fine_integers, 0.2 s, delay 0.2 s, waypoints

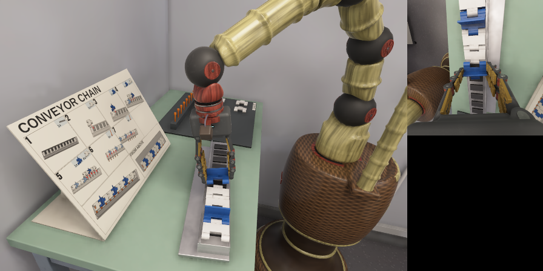R 409 425 85, -19 -4 -98, 96 23 -19, 57. Camera 310 915 485, 24 -83 -51, -95 -32 6
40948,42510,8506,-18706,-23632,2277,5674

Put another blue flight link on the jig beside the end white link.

40894,42509,8129,-18710,-23640,2279,4394
